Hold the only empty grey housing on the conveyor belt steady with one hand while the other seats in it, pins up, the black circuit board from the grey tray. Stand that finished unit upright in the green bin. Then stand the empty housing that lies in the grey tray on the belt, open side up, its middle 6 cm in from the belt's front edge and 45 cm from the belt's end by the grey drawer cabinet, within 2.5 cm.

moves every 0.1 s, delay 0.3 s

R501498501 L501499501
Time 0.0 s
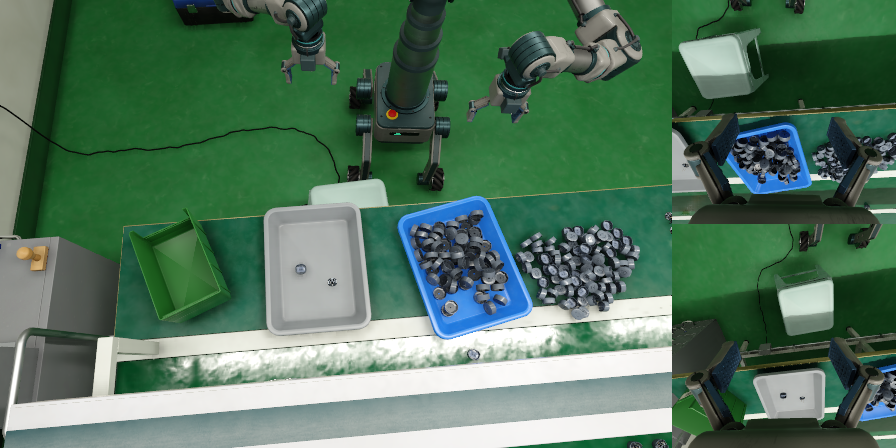C571 R486709416500600500600500497096e436688469 L595714393500600500600500497096e661692424

hold
R502499499498499500500
R503500495496499499500
R504501491495498498500
R506502487492496498500e499499501
R507502483489495498500e498497503
R507500480487493497500e499498503
R508499476484492497500e498499505
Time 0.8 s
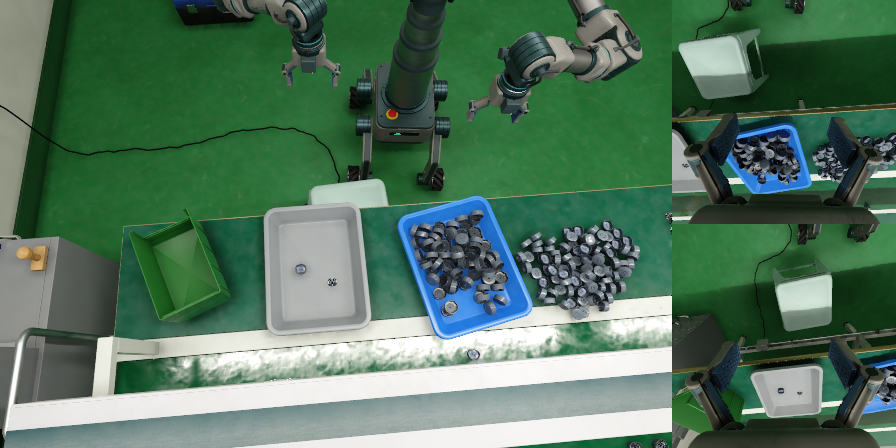C571 R487710413502600494600498500096e436688469 L595714393500600500600500497096e661693424

R508499472482490498500e497499506
R509497469479488499500e498499505
R509493467477487501500e497499506
R510489467474485502500e497498507
R511484468472483503500e496498509
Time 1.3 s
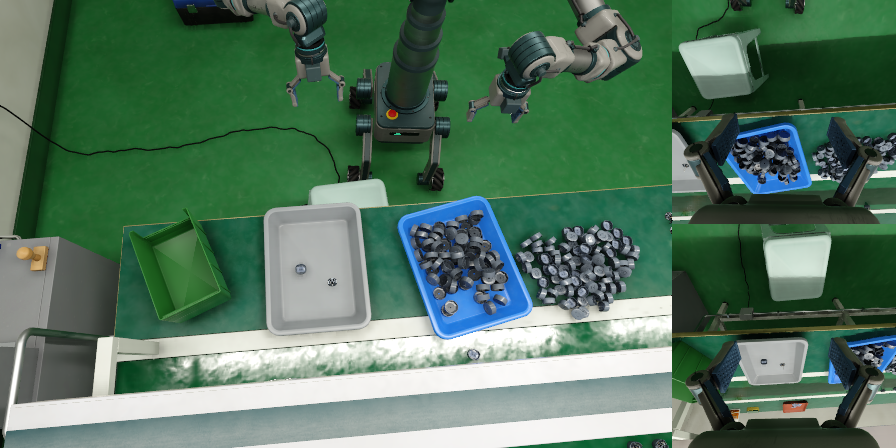C571 R490711399509594468599496516096e435687472 L595714393500600500600500497096e661692424

R512480469470481506500e496498509
R514476472468479508500e496498510
R516473478467478510500e495498512
R518469484466477513500e496497510
R515462490462477517500e495496514
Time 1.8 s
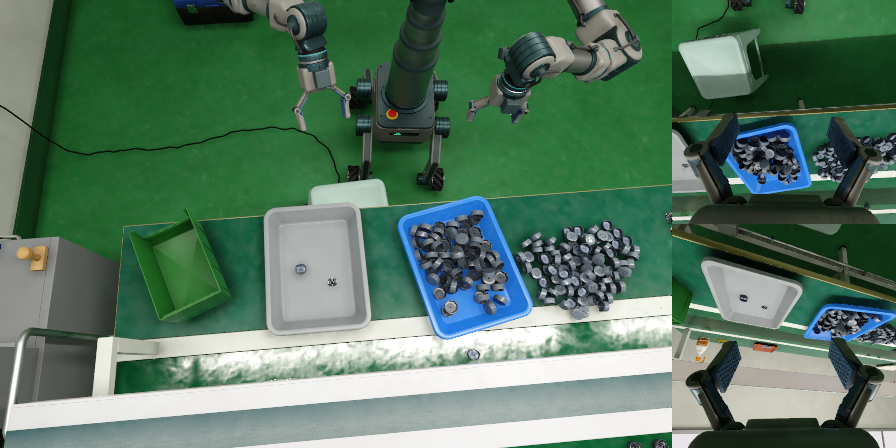C571 R496704381519570431588519544096e433686476 L595714393500600500600500497096e661692424

R505454496458479522500e493495521
R496446505454481528500e492491527
R494446517453481534500
R499454529454481538500
R504468538456481540500 L501498501
